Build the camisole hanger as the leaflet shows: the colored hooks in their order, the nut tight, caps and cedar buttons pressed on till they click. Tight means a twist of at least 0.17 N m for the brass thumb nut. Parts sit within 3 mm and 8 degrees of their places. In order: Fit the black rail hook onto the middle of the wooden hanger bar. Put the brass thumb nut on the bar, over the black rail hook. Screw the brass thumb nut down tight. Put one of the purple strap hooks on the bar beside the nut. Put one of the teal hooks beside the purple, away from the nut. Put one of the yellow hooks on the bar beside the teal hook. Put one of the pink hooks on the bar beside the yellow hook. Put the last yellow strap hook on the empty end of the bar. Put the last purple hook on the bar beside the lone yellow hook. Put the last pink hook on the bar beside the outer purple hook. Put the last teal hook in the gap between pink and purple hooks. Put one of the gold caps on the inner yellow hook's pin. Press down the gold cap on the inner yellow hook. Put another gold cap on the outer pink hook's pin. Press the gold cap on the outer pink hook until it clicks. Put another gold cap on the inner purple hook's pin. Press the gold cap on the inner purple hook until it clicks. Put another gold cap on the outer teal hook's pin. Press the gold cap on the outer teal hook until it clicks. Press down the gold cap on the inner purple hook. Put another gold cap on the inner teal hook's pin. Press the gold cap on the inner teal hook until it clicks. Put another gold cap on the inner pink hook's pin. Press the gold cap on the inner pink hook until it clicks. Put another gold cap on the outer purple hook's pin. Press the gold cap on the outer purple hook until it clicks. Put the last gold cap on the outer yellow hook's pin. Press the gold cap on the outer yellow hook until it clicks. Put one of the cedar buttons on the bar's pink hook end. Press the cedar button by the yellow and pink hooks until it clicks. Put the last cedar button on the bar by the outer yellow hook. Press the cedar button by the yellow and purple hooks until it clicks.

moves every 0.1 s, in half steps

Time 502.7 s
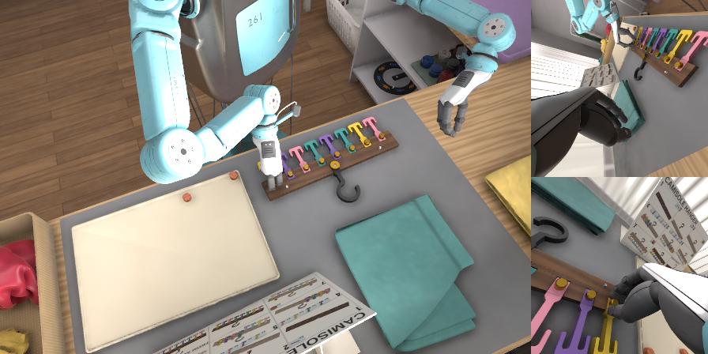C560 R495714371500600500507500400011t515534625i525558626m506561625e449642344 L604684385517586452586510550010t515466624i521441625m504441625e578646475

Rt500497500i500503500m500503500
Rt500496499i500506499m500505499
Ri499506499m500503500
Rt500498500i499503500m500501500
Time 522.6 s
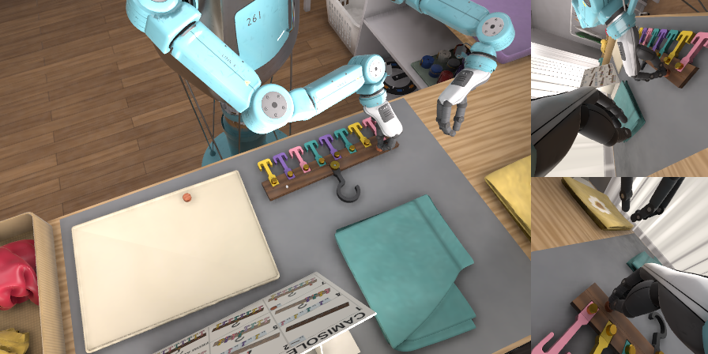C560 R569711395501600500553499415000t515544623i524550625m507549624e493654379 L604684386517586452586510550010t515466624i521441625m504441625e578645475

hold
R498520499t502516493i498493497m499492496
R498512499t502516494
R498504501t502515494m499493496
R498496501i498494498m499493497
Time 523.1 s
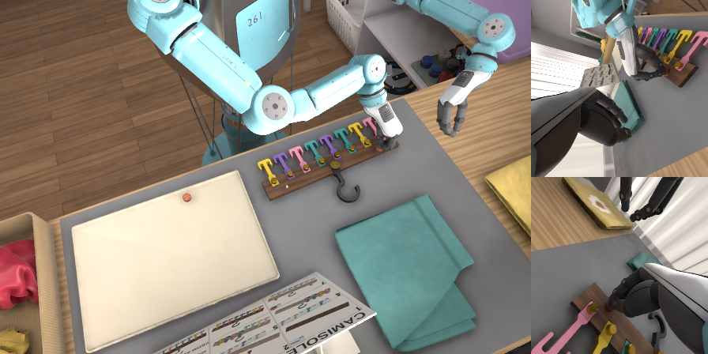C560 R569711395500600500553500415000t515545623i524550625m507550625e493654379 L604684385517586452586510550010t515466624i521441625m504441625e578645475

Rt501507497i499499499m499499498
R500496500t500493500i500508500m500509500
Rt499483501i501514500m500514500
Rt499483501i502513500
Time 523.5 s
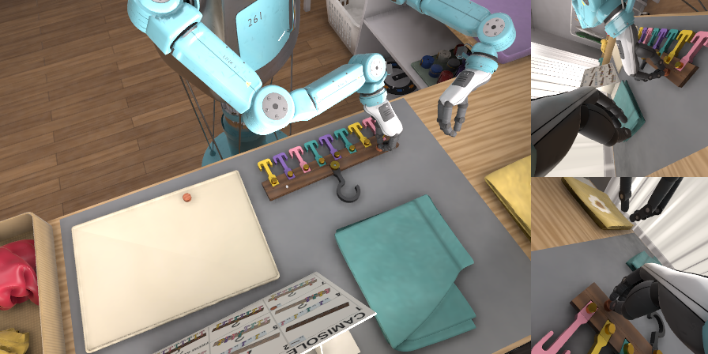C560 R569710395500600500553500415004t516539624i524558625m507557624e493654378 L604684385517586452586510550010t515466624i521441625m504441625e578645475

Ri500509501m500510501
Rt500495500
hold
hold
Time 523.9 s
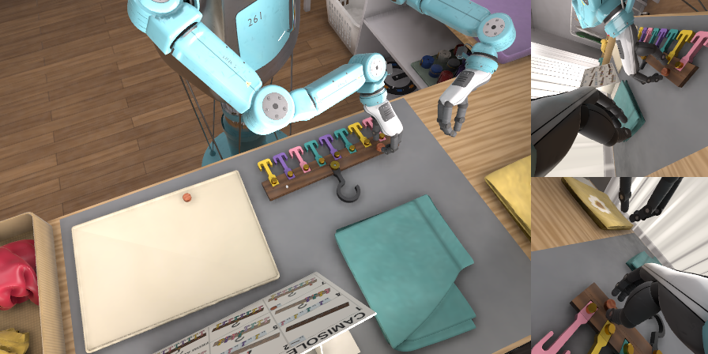C560 R569710395500600500553500415025t515527624i524567626m507567625e493653379 L604684385517586452586510550010t515466624i521441625m504441625e578645475

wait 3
R500508500
R500514500
R502516499
R502514499
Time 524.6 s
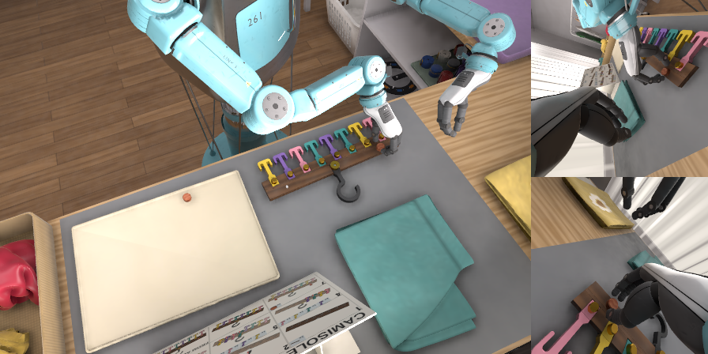C560 R569712395500600500553500415025t515527624i524567626m507567625e493654379 L604684385517586452586510550010t515466624i521441625m504441625e578645475

R500510500
hold
hold
Rt500503500i500495500m500497500
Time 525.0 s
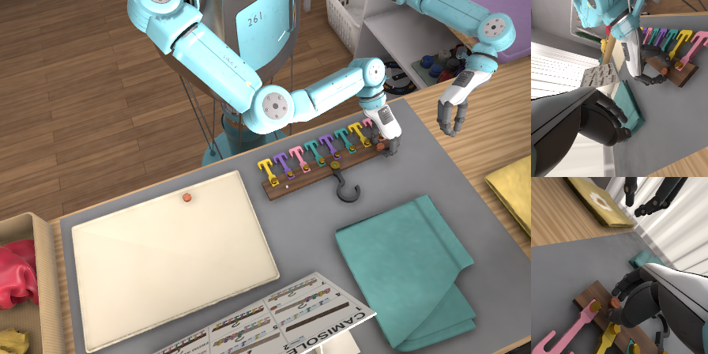C560 R569714395500600500553500415025t515527624i524566626m507567625e493655380 L604684385517586452586510550010t515466624i521441625m504441625e578645475

Rt500505500i500493500m500495500
Ri500493499m500495500
Rt500504500i500493499m500494500
Rt500502499i499497499m500498499
Rt501508498i498495499m499497498
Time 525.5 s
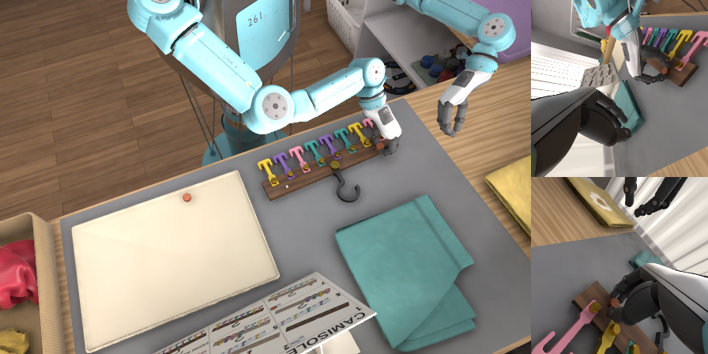C560 R569714395500600500553500415016t515530624i524560626m507562626e493655380 L604684385517586452586510550010t515466624i521441625m504441625e578645475

R500498500t501514496i498493498m499495497
R500496500t502516495i498492497m499494497
R500494500i499490497m500493497
hold
hold
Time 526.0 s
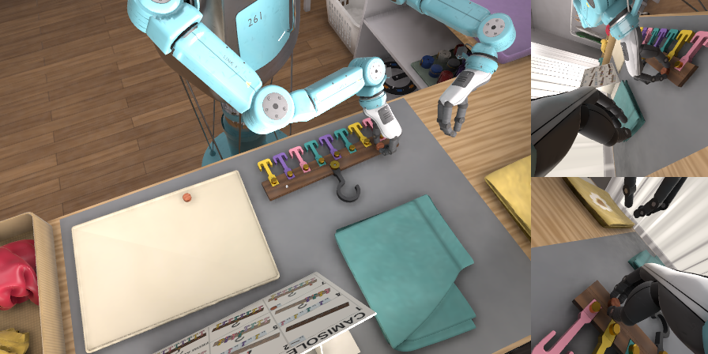C560 R569713395500600500553500415014t515532624i525559626m506561625e493655380 L604684385517586452586510550010t515466624i521441625m504441625e578645475

hold
R500502500
R500504500
hold
Rt501511497i498493498m500495499
Rt500504499i499498499m500498499
Rt500499500i500501500m500501500
Rt500499500i500501500
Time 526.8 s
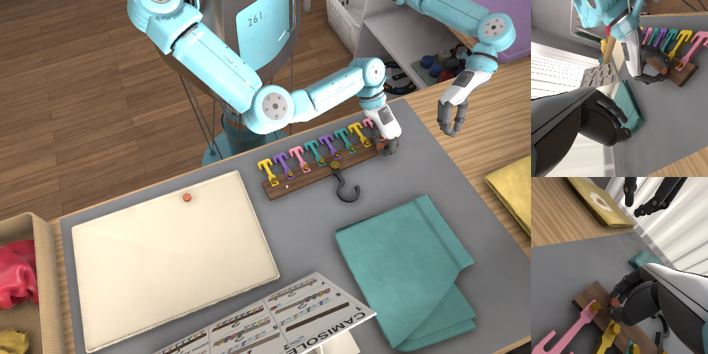C560 R569714395500600500553500415017t515530624i525561626m506563625e493655380 L604684385517586452586510550010t515466624i521441625m504441625e578645475

Rt500498500i500502500m500502500
Rt500498500i500502500m500502500
Rt500496500i500504500m500504500
Rt500498500m500503500
Ri499505499m500501500
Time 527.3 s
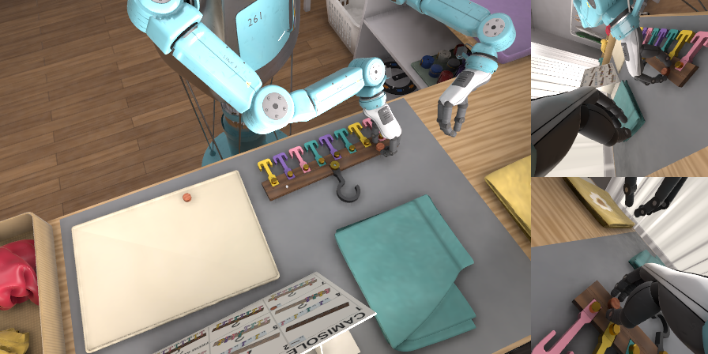C560 R569714395500600500553500415024t515527624i525565626m506567625e493655380 L604684385517586452586510550010t515466624i521441625m504441625e578645475

Ri499503499
Ri499501499
hold
Rm500501500
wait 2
R500496500
R498492499
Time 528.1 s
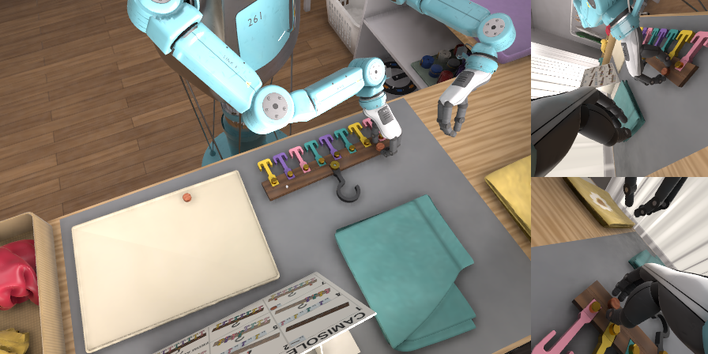C560 R569713395500600500553500415025t515527624i524567625m506567625e493655380 L604684385517586452586510550010t515466624i521441625m504441625e578645475

R498490499
R495490497
R493488498
R489488497
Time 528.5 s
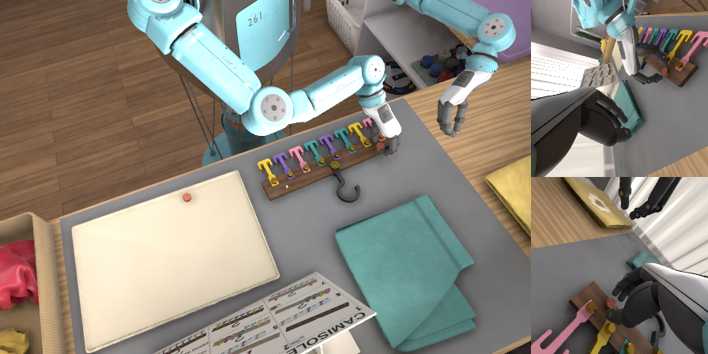C560 R568711395500600500553500415025t515527624i524567625m506567625e492654378 L604684385517586452586510550010t515466624i521441625m504441625e578645475

R485486498500496500500
R482486495500494500500
R478486494500488500500e482492466
R473486491500482500500
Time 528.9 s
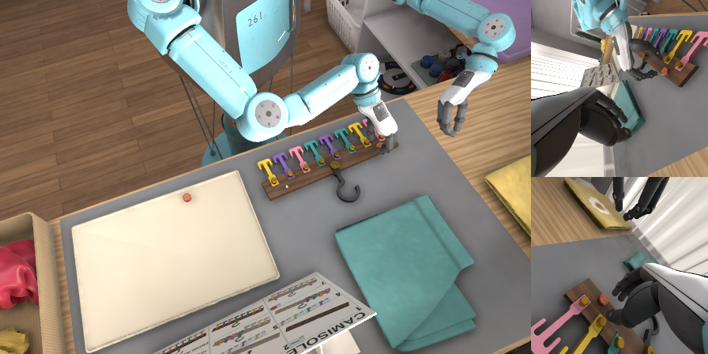C560 R564708394500600500557500418025t515527624i524567625m506567625e489654373 L604684385517586452586511550010t515466624i521441625m504441625e578645475

R468484490500476500500
R463486487501472502500
R455488488501470502500
R448488485500470500500
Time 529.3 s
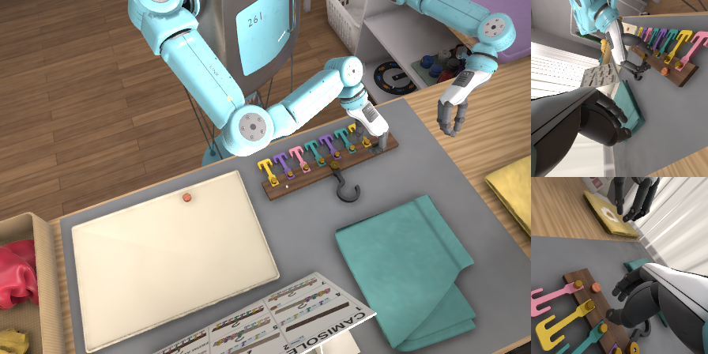C560 R556705391500600500572500431025t515527624i524567625m506567625e481652363 L604684385517586452586510550010t515466624i521441625m504441625e578646475

R444486485500470500500
R439486484501470502500
R433488482501468502500e429474447
R426490479502470499500
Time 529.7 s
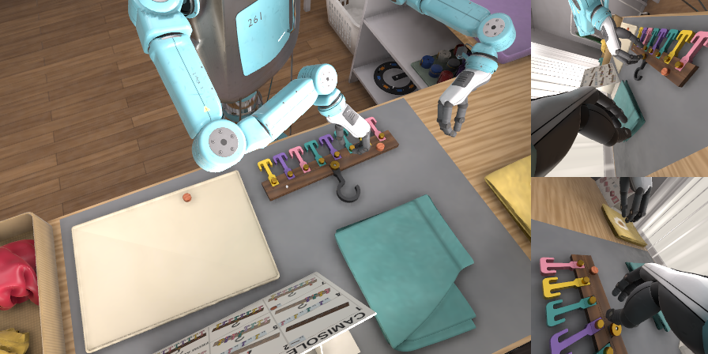C560 R543702388500600499586499449025t515527624i524567625m506567625e467648352 L604684385517586452586511550010t515466624i521441625m504441625e578646475

R421492478502470499500
R417494478501470502500t500499500i500501500
R412494477501470502500e401458465
R410494475501470502500
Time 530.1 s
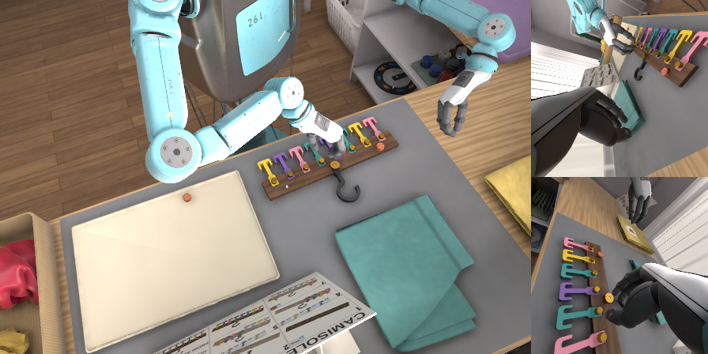C560 R526700383501600500595499470026t515526624i524567625m506567625e446641343 L604684385517586452586511550010t515466624i521441625m504441625e578645475

R408496474501470502500
R405498473500470500500
R401500474500470500500
R401502474501470502500
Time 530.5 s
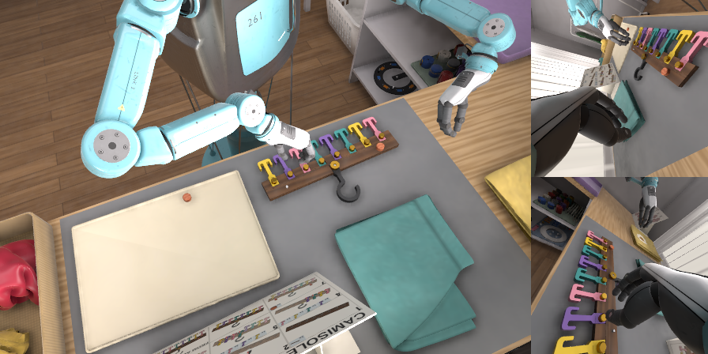C560 R508700379501600499599499489027t515526624i524568625m506567625e421631342 L604684385517586452586511550010t515466624i521441625m504441625e578645475

R403502473501470502500
R405502473502470501500
R406504475502470501500
R408506474500470500500
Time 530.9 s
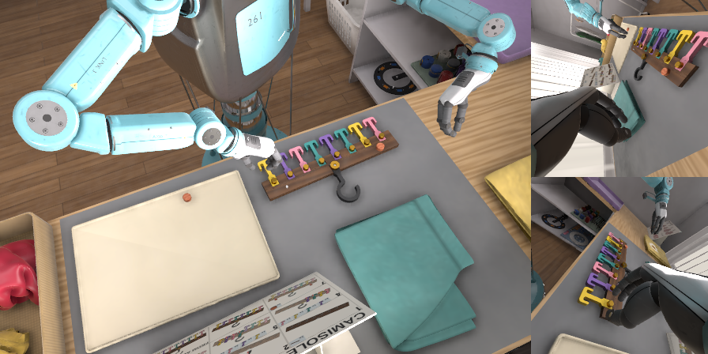C560 R484700373500600500599500514027t515526624i524568625m506567625e399618350 L604684385517586452586511550010t515466624i521441625m504441625e578645475

R414508476500472500500
R421508477500474500500
R426508479501476502500
R426508479501482502500m500501500e464474535
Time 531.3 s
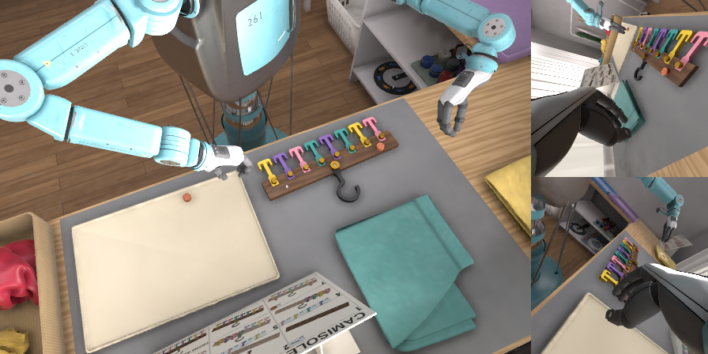C560 R467702368500600500595500532027t515526624i524568625m506567625e388610358 L604684385517586452586511550010t515466624i521441625m504441625e578645475

R430510480500488500500
R435510483
R439510484
R444512485
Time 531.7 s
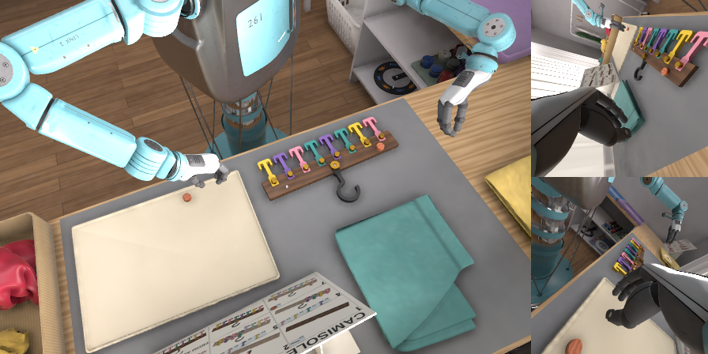C560 R452704364500600500593499537027t515526624i524568625m506568625e382606366 L604684385517586452586510550010t515466624i521441625m504441625e579646475

R451512487
R457512489
R464510491
R469510492
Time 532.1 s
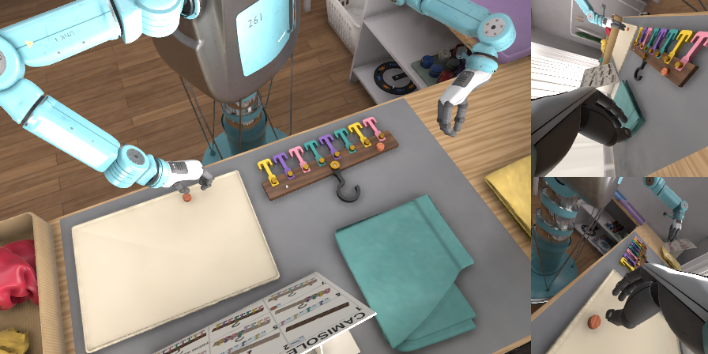C560 R443706362500600500593499537027t515526624i524568625m506568625e378606370 L604684385517586452586510550010t515466624i521441625m504441625e579646475

R473510493
R480512495
R484510496
R487510497
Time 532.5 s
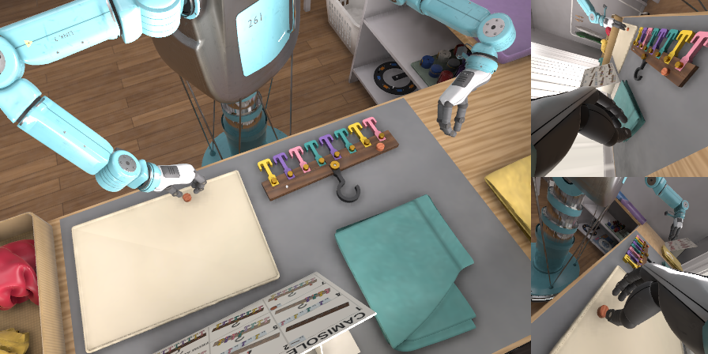C560 R438708361500600500593500537027t515526624i524568625m506568625e377607372 L604684385517586452586510550010t515466624i521441625m504441625e578646475

R491508496
R495508497t500499500
R498506499
R498506501
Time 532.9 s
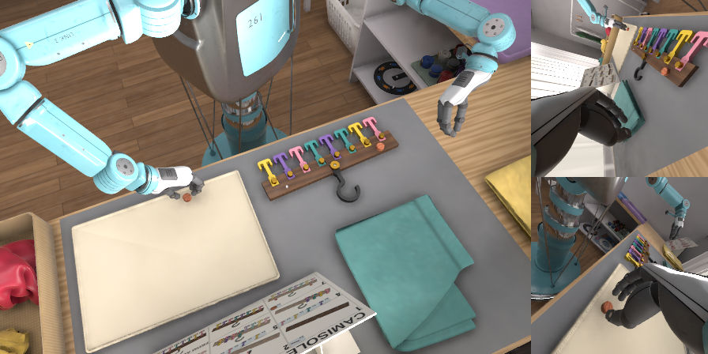C560 R437710360500600500593500537028t515526624i524568625m506568625e377607372 L604684385517586452586510550010t515466624i521441625m504441625e578646475

R500504500
hold
hold
hold
R498506501
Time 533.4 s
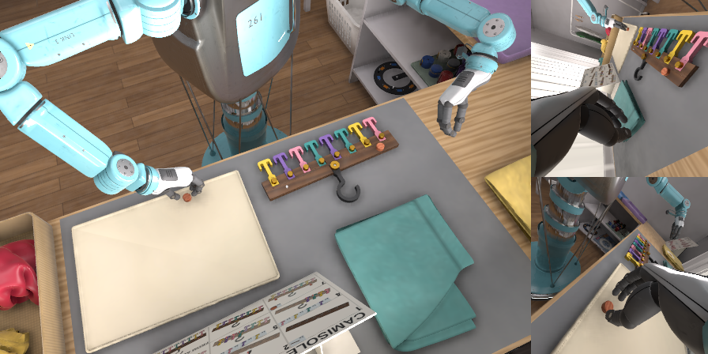C560 R437710360500600500593500537028t515525624i524568625m506568625e377608372 L604684385517586452586510550010t515466624i521441625m504441625e578646475

R498512501
R499516498
R499516498
R498516501
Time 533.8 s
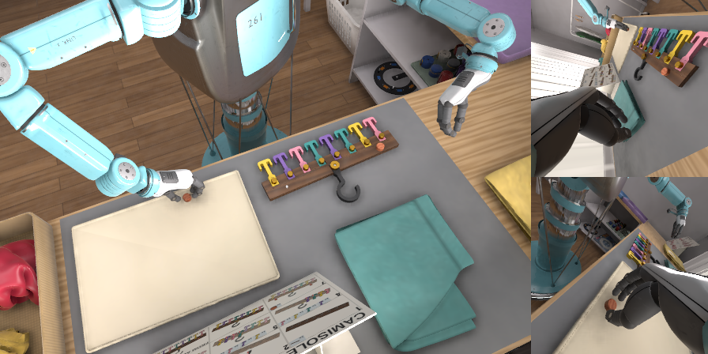C560 R437713360500600500593500537028t515525624i524568625m506568625e378609370 L604684385517586452586510550010t515466624i521441625m504441625e579646475

R498514501
R500508500
hold
hold
R500500500t500502500i500499500m500497500
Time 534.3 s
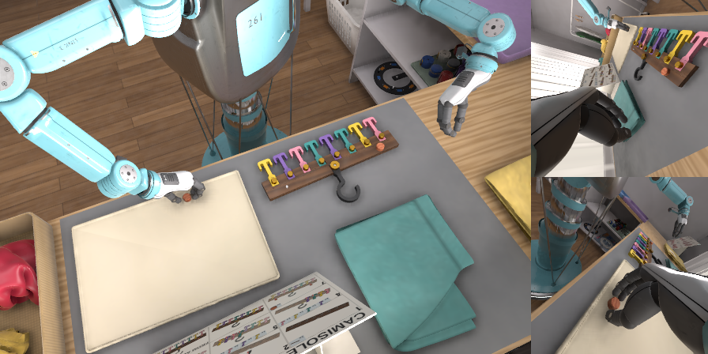C560 R436715360500600500593500537028t515525624i524568625m506568625e379610369 L604684385517586452586510550010t515466624i521441625m504441625e579646475

Rt500505500i500496500m500495500
Rm500495500
Rt500504500i500496500m500495500
Rt500504500i500496500m500495500
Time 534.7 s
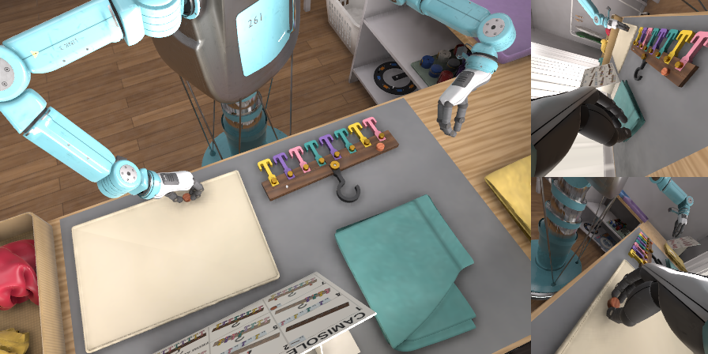C560 R436715360500600500593500537018t515530624i524563625m506562625e379610369 L604684385517586452586510550010t515466624i521441625m504441625e578646475

Rt500501500i500496500m500498500
Ri500501500
Rt501507498i499499499m500497498
Rt502514496i499495498m500493497
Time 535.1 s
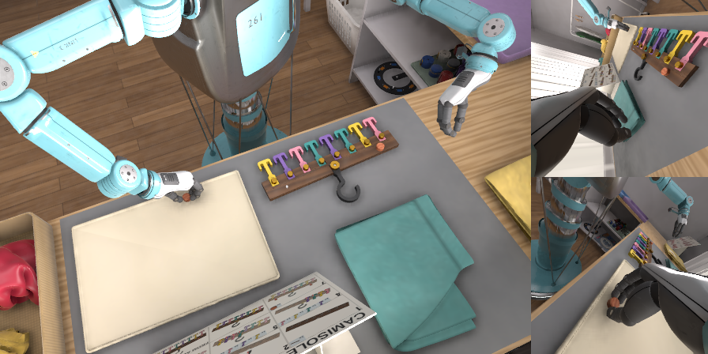C560 R436715360500600500593500537016t515531624i524563625m507561625e379610369 L604684385517586452586510550010t515466624i521441625m504441625e578646475

Rt502518494i499492498m499491496
Ri499492498
Rt501516495i498492498
Ri498491497
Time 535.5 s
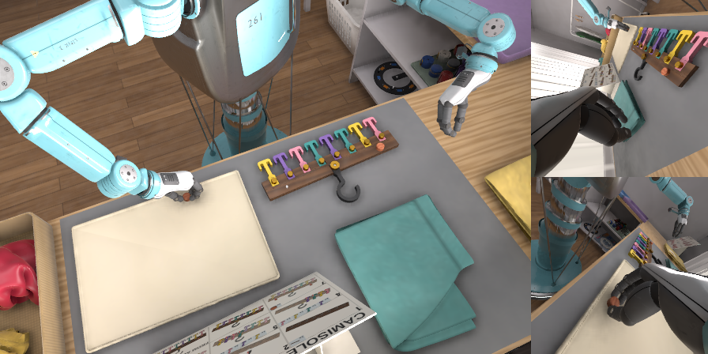C560 R436715360500600500593500537014t516533624i524563625m506560625e379610369 L604684385517586452586510550010t515466624i521441625m504441625e578646475

R500498500t500514496i499492498
R502494499t500511497i499493498m500494498
R504488501t500510497i499494498m501495498
R509484502t500509497m501496498
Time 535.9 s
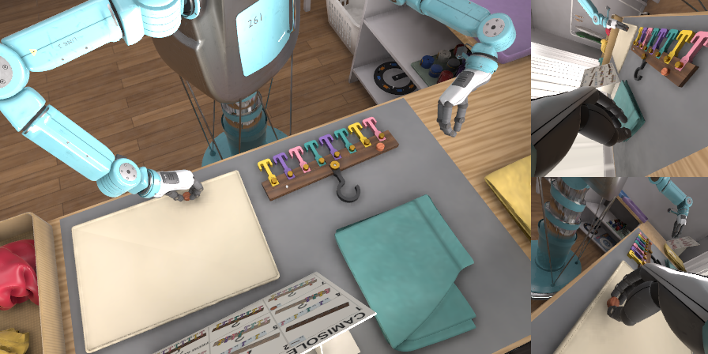C560 R437714360500600500593500537014t515532624i524562625m506560625e378610370 L604684385517586452586510550010t515466624i521441625m504441625e578646475

R515482500t500508498i499495499m500496499
R526480503t500508498i499496499m500497499
R537478504t500507498
R549478505
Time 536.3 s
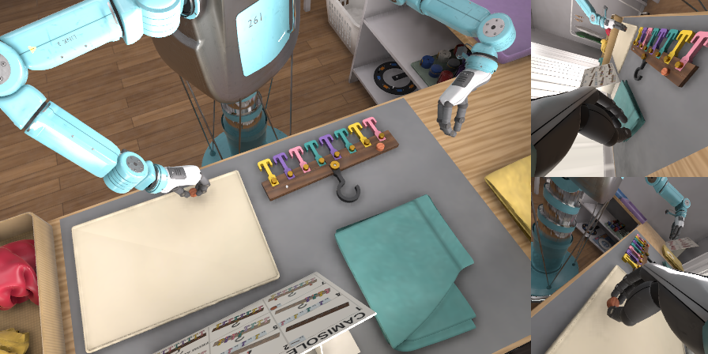C560 R443709361500600500593500537015t515532624i524562625m507560625e379608369 L604684385517586452586510550010t515466624i521441625m504441625e578646475

R562480506
R574482506
R585482505
R593486507
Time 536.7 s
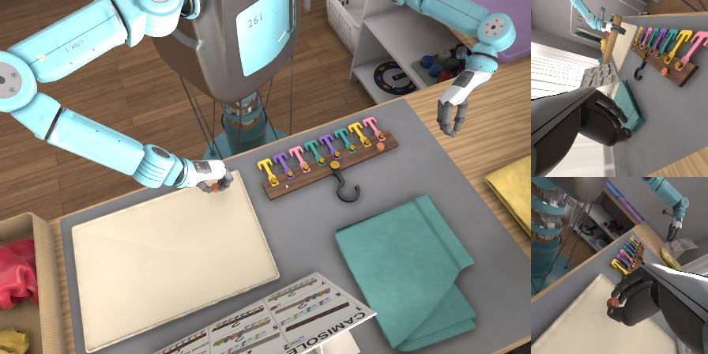C560 R457706362500600500593500537015t515531624i524562625m507560625e385609361 L604684385517586452586510550010t515466624i521441625m504441625e579646475

R598490510
R601494511m500497499
R600496509
R596500508
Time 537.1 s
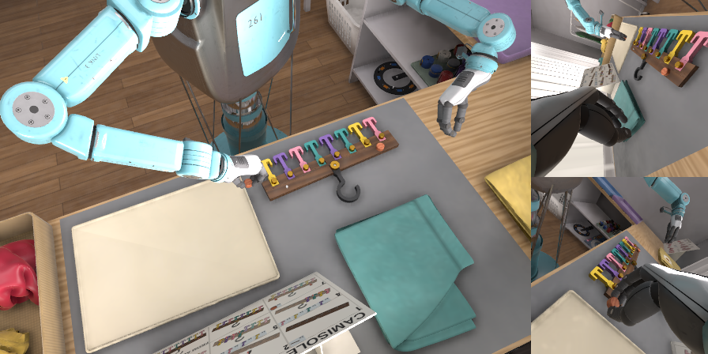C560 R478704363500600500593500538015t515532624i524562625m507560625e397617351 L604684385517586452586510550010t515466624i521441625m504441625e579646475

R590504508e573534463
R577508509
R566510506
R553514504
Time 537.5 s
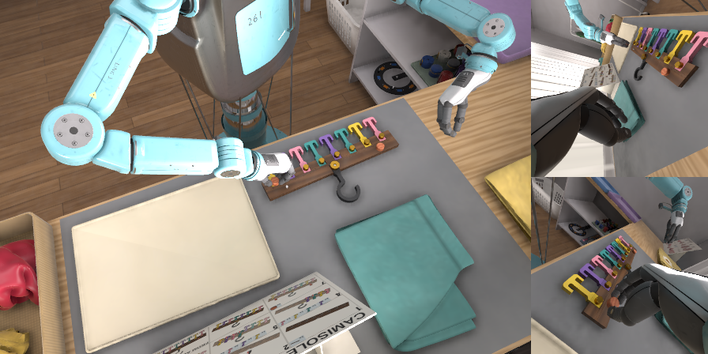C560 R496706365500600500593500537015t515532624i524562625m507560625e412624344 L604684386517586452586510550010t515466624i521441625m504441625e578645475

R542514503
R528516505
R519518503
R510516499
